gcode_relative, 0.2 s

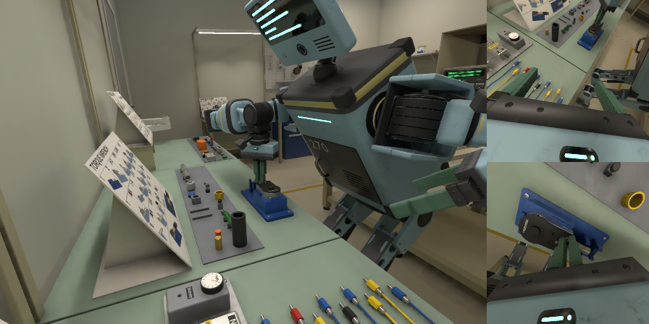R 339 -48 84, 0 -1 -100, 66 -75 1, 7. L 274 406 195, 34 -75 -58, -91 -41 0, 110. Base. Camera 631 651 368, -31 -91 -28, -94 34 -6

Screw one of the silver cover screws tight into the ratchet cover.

T1 G91 G1 X0.0 Y0.0 Z0.0 A0.0 B0.0 C0.0 S20.9
